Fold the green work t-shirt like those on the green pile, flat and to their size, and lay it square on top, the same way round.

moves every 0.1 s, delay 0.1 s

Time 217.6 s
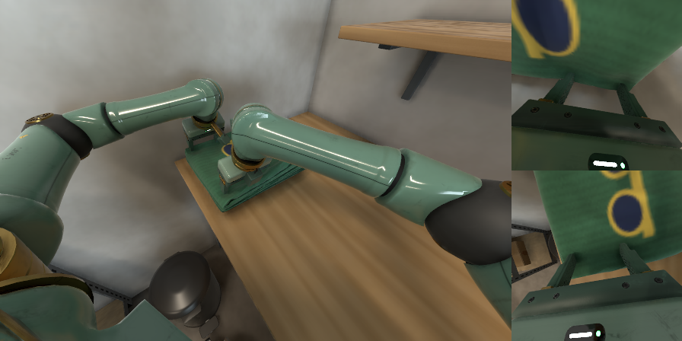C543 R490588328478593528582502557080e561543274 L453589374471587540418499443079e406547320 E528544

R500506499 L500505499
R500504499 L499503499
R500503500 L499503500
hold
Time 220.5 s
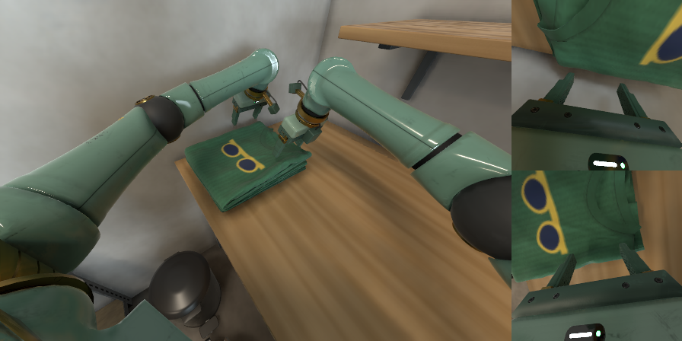C543 R525577353478593528582502557080e567539273 L488578398471587540418499443079e451543331 E528544

hold
R500502499 L500501500
R499505499 L500504500
R499508499 L500508500
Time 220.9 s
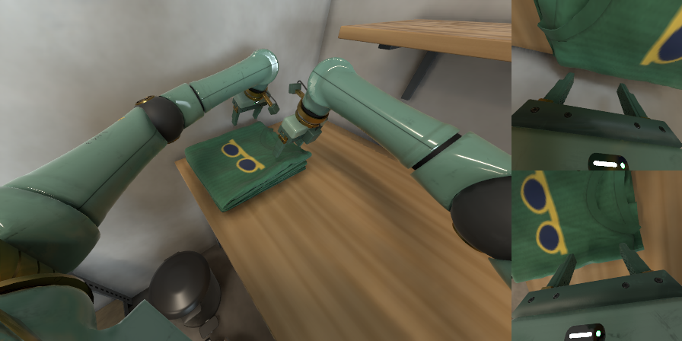C543 R525578352478593529582502557080e567540273 L488579399471587540418499443079e451543331 E528544

R499510499 L500511500
R500512500 L500512499
R500513500 L500512499
R500513499 L499512500
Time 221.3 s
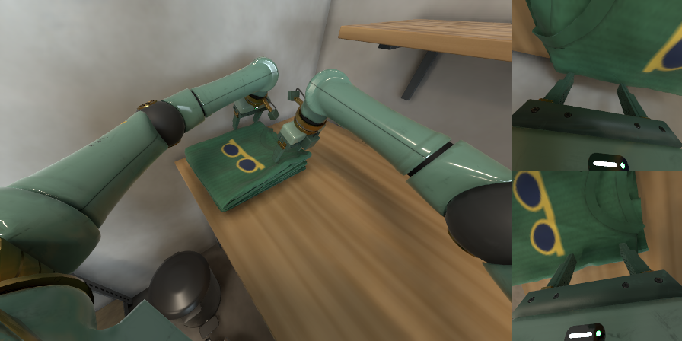C543 R525583353478593529582502557080e567543273 L488584399471587540418499443079e450546330 E528544

R500512499 L499511500
R500512500 L500511500
R500511500 L501511500
R499509500 L501509500
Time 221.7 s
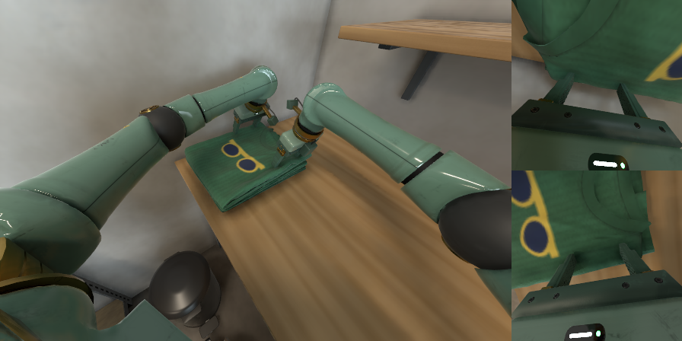C543 R525588353478593528582502557080e567546272 L488589399471587540418499443079e451548330 E528544

R500506500 L500506499
L500503499
hold
R500500499
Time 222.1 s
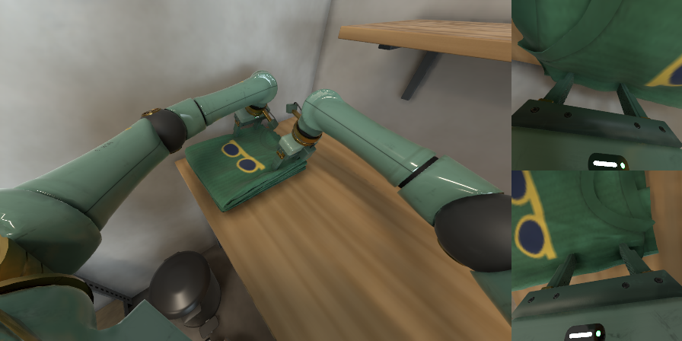C543 R525590353478593529582502557080e567547272 L488591399471587540418499443079e451549330 E528544

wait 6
R500497500 L500498500
R500493500 L500495500
R500488499 L500491499
R499484499 L500487499
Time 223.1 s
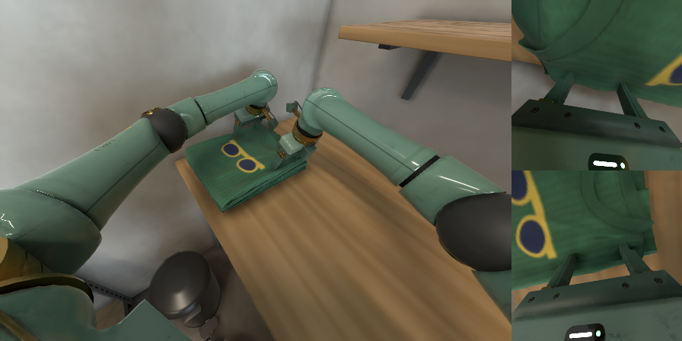C543 R525588353478593529582502557080e567545272 L488590399471587540418499443079e451548330 E528544

R499482499 L499482499500499499500
R499482499500499500500 L499479499
R500485496 L498477497501500498500
R501488493501500499500 L498475494502500496500
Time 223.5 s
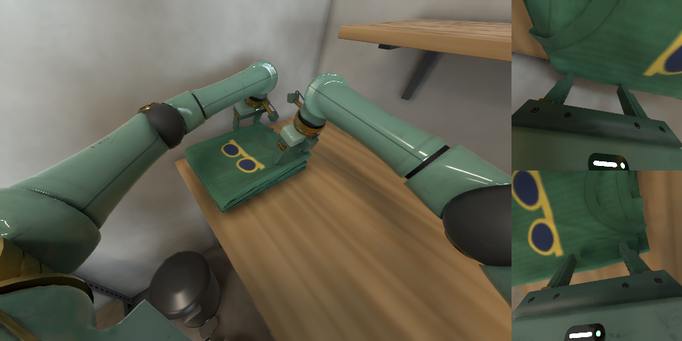C543 R525581352478593528582502557080e567542272 L488582399472587540418500442079e450545331 E528544

R504491486502500498500 L495472489502500494500
R506493479502500497500 L492471484501500493500
R509495472502500497500 L490471480501500493500
R510496468502500497500e534495487 L489471477501500493500
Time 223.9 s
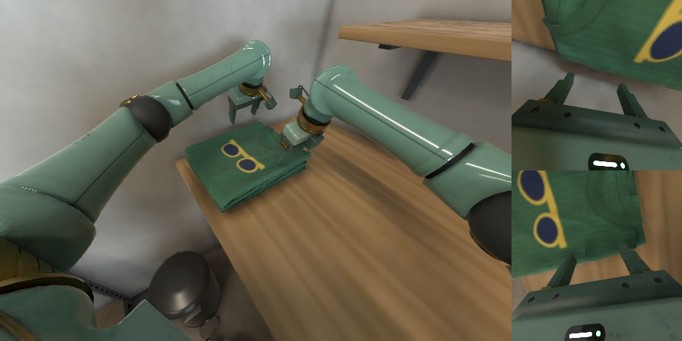C543 R526578346481593531582498557080e578541270 L486571394480588543418509443079e439541331 E528544

R510497466501500497500 L489472476501500493500
R510498465501500497500 L490473475501500493500
R510501465501500497500 L491475475500501493500
R511503465501500497500 L492475474500501493500
